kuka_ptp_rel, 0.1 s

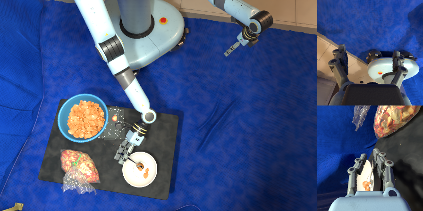R joints 38 4 42 -81 -62 -15, 588 -489 82, 33 -90 -28, -66 -1 -75, 19. L joints 32 0 94 0 -116 0, 488 241 144, -15 0 -99, 0 -100 0, 104. Torso joints 116. Camera 752 -405 1147, -24 18 -96, 59 80 0

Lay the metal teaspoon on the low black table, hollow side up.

R: PTP_REL {A1 0.79, A2 -0.52, A3 -1.59, A4 -1.06, A5 -1.41, A6 1.16}
R: GRIP(20.0)
L: PTP_REL {A1 0.02, A2 0.00, A3 -0.05, A4 0.01, A5 0.02, A6 0.00}
